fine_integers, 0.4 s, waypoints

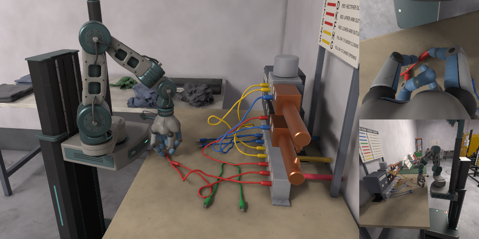R 311 7 30, -2 2 -100, 72 70 0, 17, tips 0 -18 158, 45 0 157, 0 18 157, 23 0 98. Base. Camera 758 -962 601, -35 86 -38, 93 36 -2
31118,712,3026,-12128,-28652,-138,1655,0,-1772,15754,4523,0,15749,0,1782,15711,2343,0,9822,0,0,0

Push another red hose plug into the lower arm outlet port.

31033,791,2076,-12124,-28658,-179,1641,0,-1746,15754,4534,0,15743,0,1771,15713,2348,0,9903,-14,0,-2
